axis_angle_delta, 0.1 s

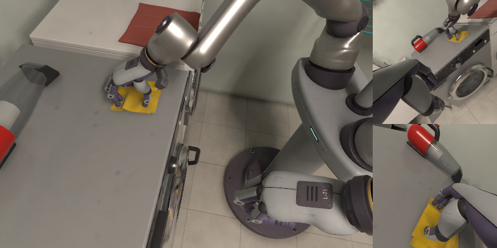R 692 -1 18, -1 1 -100, 98 -18 -1, 57, tips 17 18 137, 26 93 138, 6 90 137, -11 30 85. L 434 349 147, 0 0 -100, -93 37 0, 40, tips 17 -23 137, 25 -80 138, 5 -80 138, -11 -31 88. Camera 608 453 574, -9 -55 -83, -100 8 5

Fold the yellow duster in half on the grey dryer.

right position: -0.2 0.0 -0.5; rotation: 0.08 1.00 0.05 0.6; gripper: 3.7; thumb: 0.0 1.1 -0.1; index: -0.1 -0.7 0.0; middle: 0.0 -0.9 -0.1; ring: 0.0 -0.1 -0.5
left position: 0.0 0.0 0.0; gripper: 4.1; thumb: 0.0 0.1 -0.1; index: 0.0 0.0 0.0; middle: 0.0 0.0 0.0; ring: 0.0 0.0 0.0
